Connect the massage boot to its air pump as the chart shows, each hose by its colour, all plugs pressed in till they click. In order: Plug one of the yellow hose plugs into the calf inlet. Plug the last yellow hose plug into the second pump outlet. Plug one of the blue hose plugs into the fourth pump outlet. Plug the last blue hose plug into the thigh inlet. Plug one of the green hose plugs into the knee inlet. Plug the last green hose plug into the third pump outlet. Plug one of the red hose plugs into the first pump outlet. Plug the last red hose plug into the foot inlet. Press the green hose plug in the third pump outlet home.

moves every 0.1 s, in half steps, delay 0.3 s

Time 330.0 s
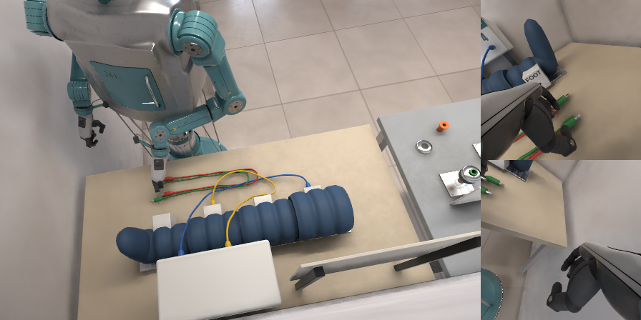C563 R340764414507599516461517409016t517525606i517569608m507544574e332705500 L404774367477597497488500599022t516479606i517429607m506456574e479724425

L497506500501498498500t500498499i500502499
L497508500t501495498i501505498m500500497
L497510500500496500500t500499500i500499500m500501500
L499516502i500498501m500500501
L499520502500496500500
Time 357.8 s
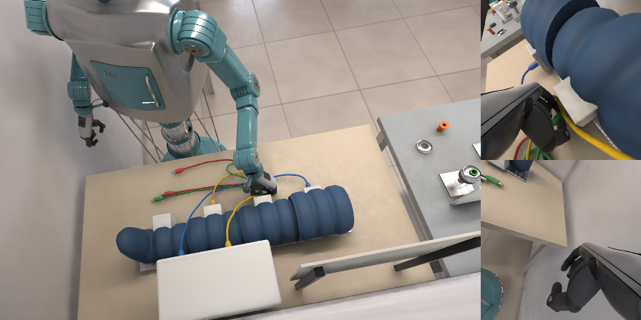C563 R340764415507599516461517409016t517525606i517569608m507544574e332705500 L503774350470592475406466490004t514466606i518440609m506455563e492719432

L501498474
L502498472
hold
L501498474
hold
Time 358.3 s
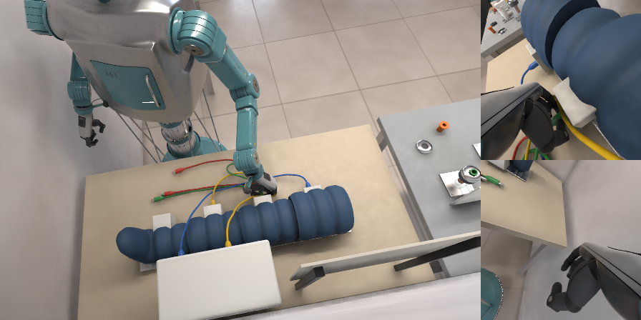C563 R340764415507599516461517409016t517525606i517569608m507544574e332705500 L503774349470592474407466488003t513466606i518440609m506455563e492720431

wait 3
L500496476
L501496474498500499500
L502496472
L502494472497500500500
L502494472497498500500
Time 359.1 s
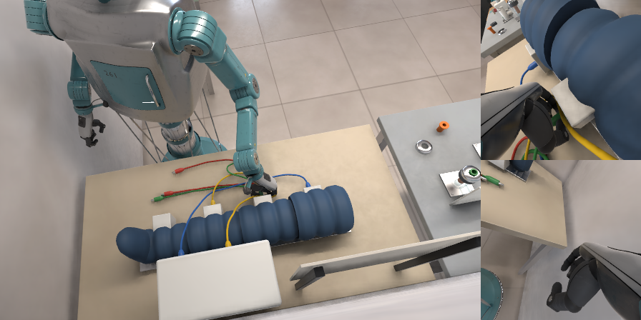C563 R340764415507599516461517409016t517525606i517569608m507544574e332705500 L503774348470592474407466488003t512466606i518440609m506455563e492720431

hold
L502496480
L501496478
hold
hold
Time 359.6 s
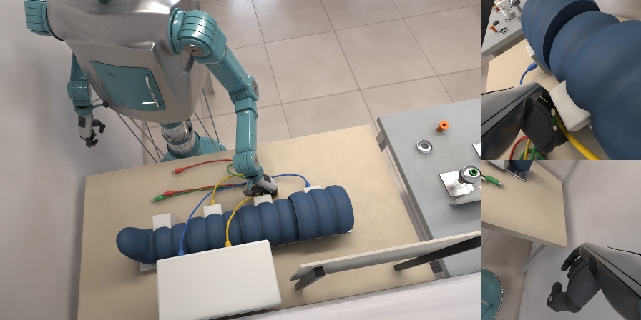C563 R340764415507599516461517409016t517525606i517569608m507544574e332705500 L503774347471592474407466485003t513466606i518440609m506455563e491720429

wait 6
L502496484
L500496490
L500498497
L498498503
L497498505500500500500
L497498505
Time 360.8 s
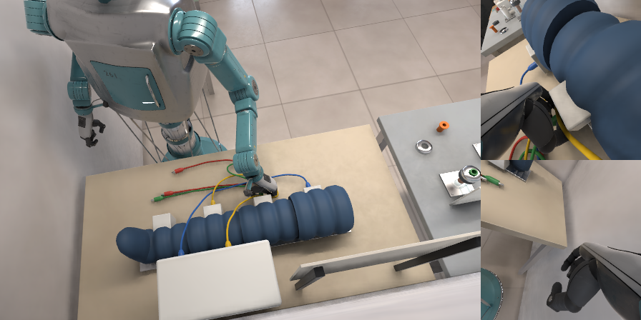C563 R340764414507599516461517409016t517525606i517569608m507544574e332705500 L503774347471592473407466486003t513466606i518440609m506455563e491720430

hold
hold
hold
hold
L499498504
